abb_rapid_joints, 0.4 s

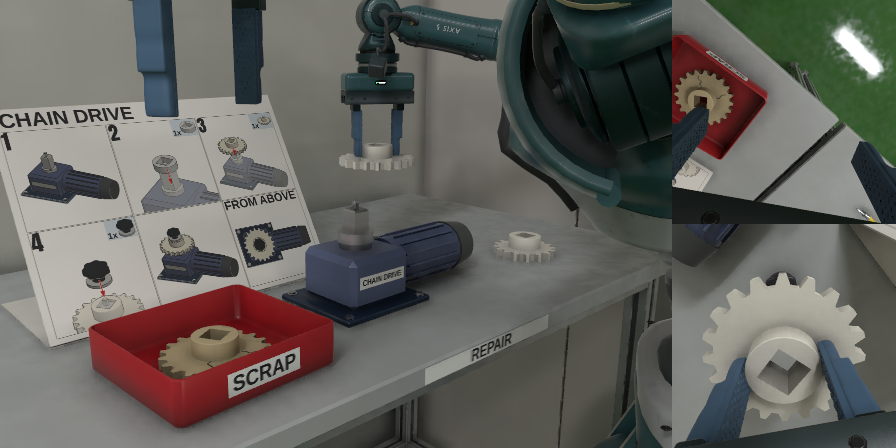R joints 86 74 -75 105 -88 101 -91, 417 -391 1028, 0 0 -100, 86 52 0, 51. L joints -23 131 47 118 130 -86 51, 348 229 1153, 0 0 -100, 0 100 0, 110. Torso joints 404. Base. Camera 75 676 1183, 35 -90 -25, -93 -36 -1
T_ROB_R: MoveAbsJ [86.1,74.3,-75.0,104.8,-88.5,101.0,-90.6], vmax, fine, tool0;
T_ROB_R: g_MoveTo 51.3;
T_ROB_L: MoveAbsJ [-23.2,131.1,46.6,117.9,130.1,-85.6,51.1], vmax, fine, tool0;
T_ROB_L: g_MoveTo 110.0;
Set_torso [404.4];
Set_base [0.0,0.0,0.0];

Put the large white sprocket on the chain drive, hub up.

T_ROB_R: MoveAbsJ [88.2,70.2,-75.0,115.5,-84.9,102.2,-70.7], vmax, fine, tool0;
T_ROB_R: g_MoveTo 41.3;
T_ROB_L: MoveAbsJ [-23.2,131.1,46.3,118.2,130.0,-85.2,51.1], vmax, fine, tool0;
Set_torso [406.4];
Set_base [-0.2,0.0,0.0];
